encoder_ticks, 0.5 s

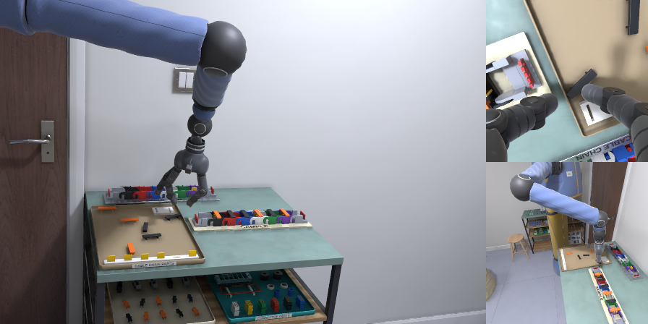R joints 79 58 -105 98 -59 -3 12, 707 -398 81, 2 17 -99, -43 89 14, 58, tips 0 -22 177, 15 26 179, -15 91 178. Torso joints 904. Base. Camera -618 -1372 717, 83 48 -29, 52 -85 10
2943,2709,849,3163,1377,2018,2188,58,0,-22,177,15,26,179,-15,91,178,904,0,0,2048

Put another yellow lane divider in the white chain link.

2923,2875,820,3321,1416,1946,2139,58,0,-22,176,15,27,179,-15,91,178,903,0,0,2048
